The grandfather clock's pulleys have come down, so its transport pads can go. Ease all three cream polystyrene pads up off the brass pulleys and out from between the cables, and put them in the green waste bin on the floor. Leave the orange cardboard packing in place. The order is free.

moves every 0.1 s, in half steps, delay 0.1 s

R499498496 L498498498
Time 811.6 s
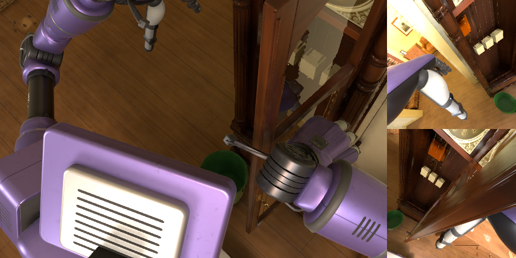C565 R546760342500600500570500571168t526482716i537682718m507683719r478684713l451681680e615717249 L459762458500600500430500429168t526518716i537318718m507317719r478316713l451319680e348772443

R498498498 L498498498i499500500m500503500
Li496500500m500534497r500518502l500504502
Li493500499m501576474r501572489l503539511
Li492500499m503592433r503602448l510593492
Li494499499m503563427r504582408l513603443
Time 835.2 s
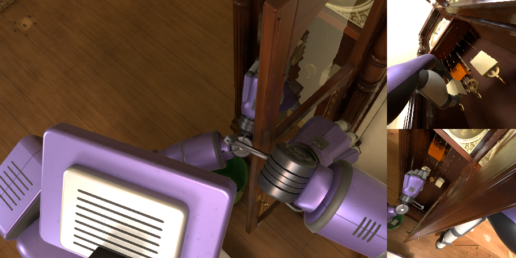C565 R546760342500600500570500571168t526482716i537682718m507683719r478684713l451681680e615717249 L554809454550501587499600499044t526469718i526373720m511424622r483430609l463430598e395861374

L498464498i502516497m500500495r500499495l501499496
L497464496i501517497m500500495r500499495l500499496
L497466494m500500495r499499495l500499496
L491472491m500499495r499499495l500499496
L486480486
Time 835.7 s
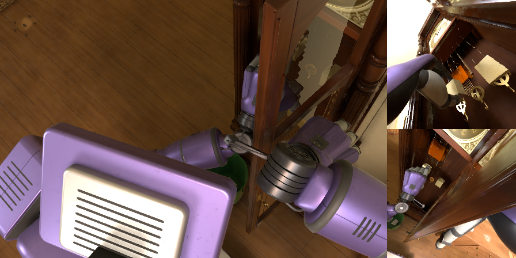C565 R546760342500600500570500571168t526482716i537682718m507683719r478684713l451681680e615717249 L553801453550502587498600498044t526468718i526373720m511424613r483428601l462428592e396861373

L477488477m500498497r500498497l500499497
L470494470
L460498457
L451500450m500499499r499497499l500499500
L445518449496502501500
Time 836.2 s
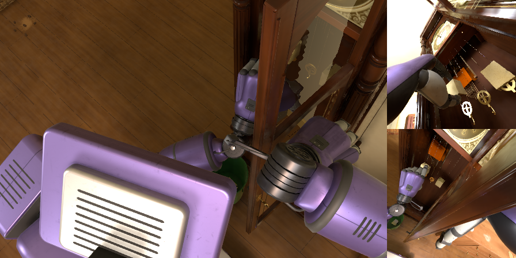C565 R546760342500600500570500571168t526482716i537682718m507683719r478684713l451681680e615717249 L546799445550503586498600498045t526468718i526373720m511422610r483427598l462427589e387864368

L442536457492504503500
L445560467487506508500
L450576474483508510500
L455584478483508510500
L461584477483506510500
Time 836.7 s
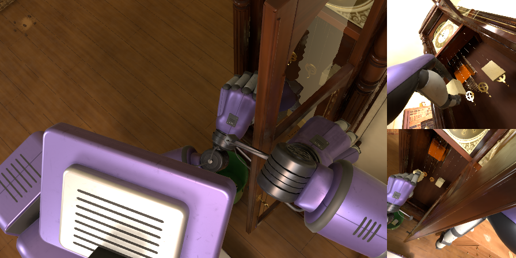C565 R546760342500600500570500571168t526482716i537682718m507683719r478684713l451681680e615717249 L531817435556518581489598485045t526468718i526373720m511421610r482424598l461426589e366867359

L467578480483504512500
L476568483483502512500
L482550486487500508500
L486536488491500505500
L491518493
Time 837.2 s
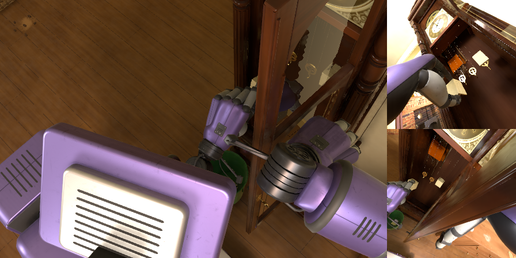C565 R546760342500600500570500571168t526482716i537682718m507683719r478684713l451681680e615717249 L525834431556533576481594473045t526468718i526373720m511421610r482424598l461426589e356867353

hold
hold
hold
L496510497497500504500
L491524495495500507500
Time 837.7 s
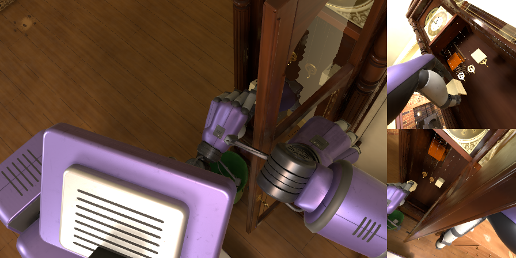C565 R546760342500600500570500571168t526482716i537682718m507683719r478684713l451681680e615717249 L525836430555535575479594472045t526468718i526373720m511421610r482424598l461426589e355867352

L487540492491502507500e492498503
L483552490487504508500e486498504
L478570487483504512500e480496501
L474584485480504515500e478496499
L472592484480504517500e476494503
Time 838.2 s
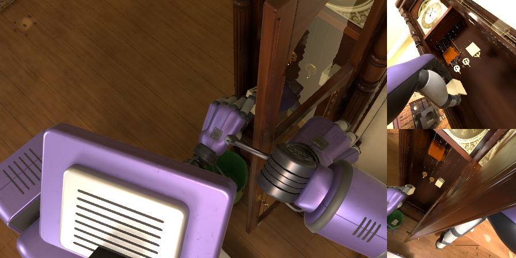C565 R546760342500600500570500571168t526482716i537682718m507683719r478684713l451681680e615717249 L521851428554548569470588462045t526468718i526373720m511421610r482424598l461426589e348866350

L472600484478504519500e477492509
L472600484478504519500e482490515
L472600484476506519500e485490522
L472602484476506519500e486490530
L472600486476506519500e493488537
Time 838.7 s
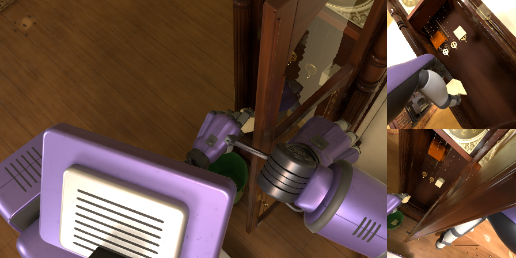C565 R546760342500600500570500571168t526482716i537682718m507683719r478684713l451681680e615717249 L512883423547571553454571446045t526468718i526373720m511421610r482424598l461426589e339863352

L472598486477504521500e497488541
L472600486477506521500e502488544
L474602485477506523500t500483497e504488548
L474602485479506521500e510488549
L474600485479506521500e514488549
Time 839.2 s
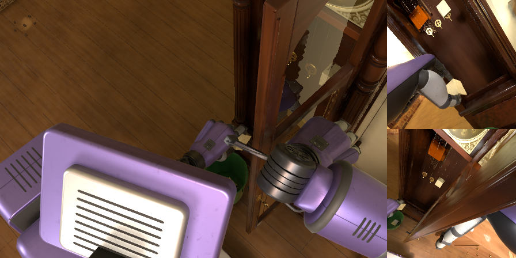C565 R546760342500600500570500571168t526482716i537682718m507683719r478684713l451681680e615717249 L506909418535586537441551437045t526468718i526373720m511421610r482424598l461426589e335860360

L474602485479506521500e518490548
L476602487479506521500e524492547
L476604487481504521500e528494545
L476602487480504519500
L478602487480506517500
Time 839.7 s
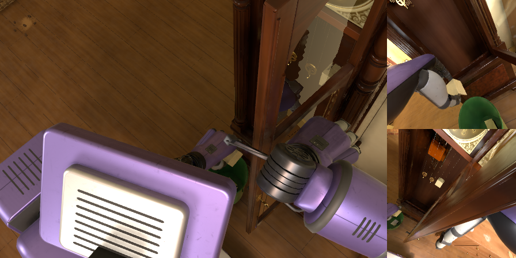C565 R546760342500600500570500571168t526482716i537682718m507683719r478684713l451681680e615717249 L499938414519596519431527433045t525468717i526373720m511421610r482424598l461426589e338858368

L481594490484506514500
L483584492487504512500
L489568493491502509500e537504517
L493554495495500505500e534506512
L497536496498500502500
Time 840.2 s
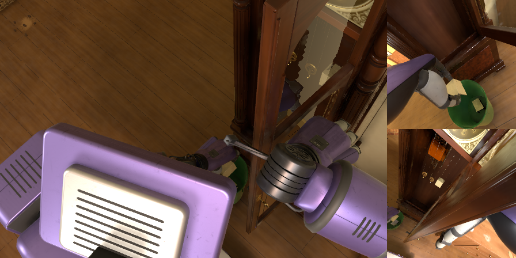C565 R546760342500600500570500571168t526482716i537682718m507683719r478684713l451681680e615717249 L494963411507600506426509433045t525468717i526373720m511421610r482424598l461426589e344858372

L498522498
L500508498
hold
hold
hold
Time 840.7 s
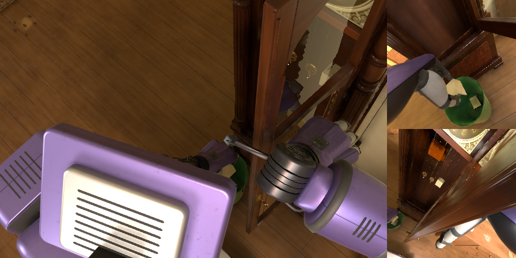C565 R546760342500600500570500571168t526482716i537682718m507683719r478684713l451681680e615717249 L493967410507600506426509434045t525468717i526373720m511421610r482424598l461426589e345859371

hold
hold
L500498500
hold
L500498500
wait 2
L505516507
L510536515
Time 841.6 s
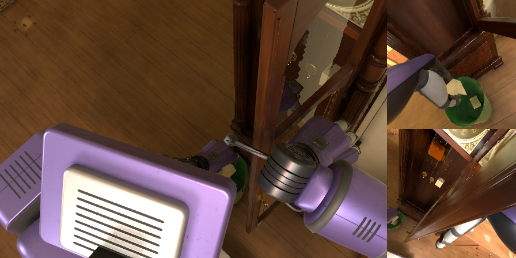C565 R546760342500600500570500571168t526482716i537682718m507683719r478684713l451681680e615717249 L494969412506600506426509434045t525468717i526373720m511421610r482424598l461426589e346859371

L508562513
L505578507
L500592502e555520477
L500598500e561522472
L498604498
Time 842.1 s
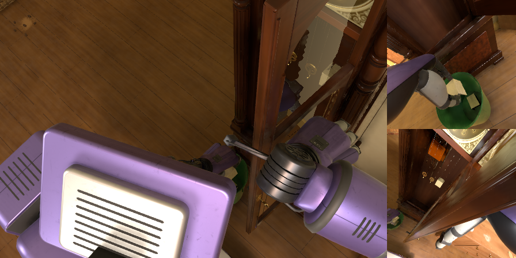C565 R546760342500600500570500571168t526482716i537682718m507683719r478684713l451681680e615717249 L496993414505600505425507434045t525468717i526373720m511421610r482424598l461426589e357863368

L498602498
L498588498
L497572496t502487499i502513498
L497550494t501496500i501504500
L497532494t500501500i500499500
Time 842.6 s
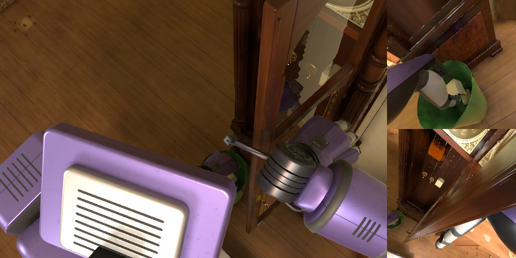C565 R546760342500600500570500571168t526482716i537682718m507683719r478684713l451681680e615717249 L496999413506600505425508434046t526469718i526373720m511421610r482424598l461426589e372868359

L500512498t499502500i499498500
L498502498502498500500t500503500i500497500
Lt500504500i500496500
Lt500509500i500489500m500502509r501504505l501504504
Lt500507500m500501510r500502505l502506507
